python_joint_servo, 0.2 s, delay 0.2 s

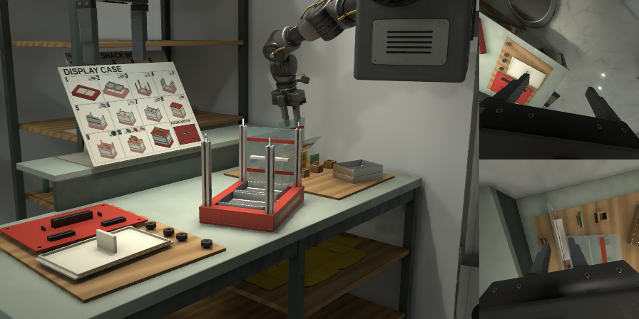R joints 81 46 -128 28 -62 20 12, 509 -719 152, -8 -25 -97, -95 32 0, 35. L joints -29 132 28 118 -64 27 146, 432 420 427, 0 0 -100, 0 100 0, 110. Torso joints 916. Base. Camera -50 1121 454, 37 -90 -22, -92 -38 0
right.servo_j([1.414, 0.795, -2.239, 0.494, -1.090, 0.344, 0.206])
right.gripper.move(0.035)
left.servo_j([-0.505, 2.312, 0.481, 2.062, -1.111, 0.477, 2.540])
left.gripper.move(0.110)
torso.move(0.916)
base.move(0.000, 0.000, 0.000)

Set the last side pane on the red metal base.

right.servo_j([1.411, 0.790, -2.244, 0.482, -1.089, 0.353, 0.207])
right.gripper.move(0.000)
